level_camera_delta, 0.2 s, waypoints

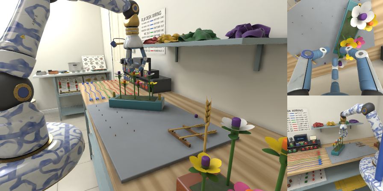R -44 92 794, 3 100 1, 50 -2 86, 30, tips 0 -23 147, 19 11 146, -20 11 146. Base. Camera 323, -1 28 96, 100 3 0

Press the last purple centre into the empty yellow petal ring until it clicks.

R530517465501494495502t500500500i502501500m499500500 B500500500
